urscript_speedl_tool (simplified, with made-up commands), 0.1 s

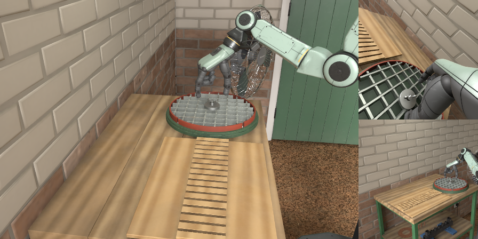R 115 427 1083, 0 100 0, -97 0 -23, 56, tips 19 5 149, 20 107 150, 8 52 90, -14 48 80. Base. Camera 514, 0 44 90, 100 1 0

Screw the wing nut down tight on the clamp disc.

speedl(in_tool([0.005, 0.001, 0.003, 0.00, 0.00, 0.00]), a=5)
rq_move(147)
set_thumb([0.000, 0.025, -0.005])
set_index([0.000, -0.031, -0.015])
set_middle([0.000, 0.000, 0.000])
set_ring([0.000, 0.000, 0.000])
set_base([0.000, 0.000, 0.00])
